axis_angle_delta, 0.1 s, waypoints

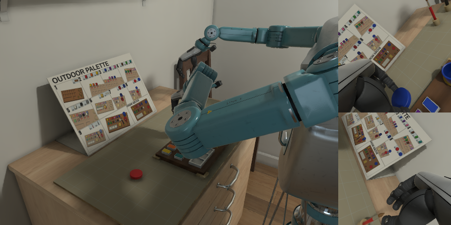R 652 -282 160, 0 0 -100, 87 50 0, 21, tips 15 29 124, 24 65 126, 6 65 125. L 516 1 98, 0 0 -100, -98 21 0, 22, tips 16 -21 124, 16 -70 126, 6 -45 62. Base. Camera 88 742 554, 49 -75 -45, -84 -55 0

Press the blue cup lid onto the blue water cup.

right position: 0.0 0.1 0.0; gripper: 2.1; thumb: 0.0 0.0 0.0; index: 0.0 0.0 0.0; middle: 0.0 0.0 0.0
left position: -2.3 -8.4 -0.7; rotation: -0.23 -0.17 0.96 0.4; gripper: 0.6; thumb: 0.1 -1.4 -0.3; index: 0.2 1.4 -0.3; middle: 0.0 0.0 0.1
base: 0.0 0.0 0.0
